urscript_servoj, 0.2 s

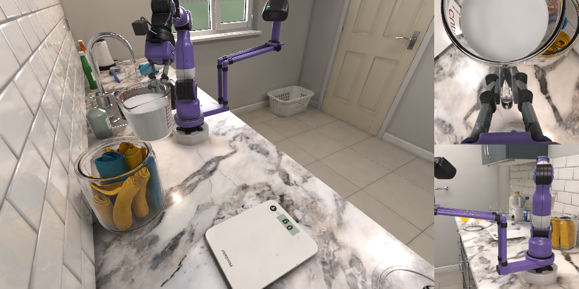R joints 28 -31 114 10 62 -2, 221 -148 300, 45 -34 -82, -60 -80 0, 8. Camera 742 -251 498, -73 37 -58, 47 88 -3
servoj([0.4935, -0.5331, 1.9887, 0.1739, 1.0832, -0.0326])
rq_move(231)

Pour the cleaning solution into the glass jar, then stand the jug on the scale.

servoj([0.5967, -0.5520, 1.9830, 0.1200, 1.1187, -0.0393])
rq_move(255)
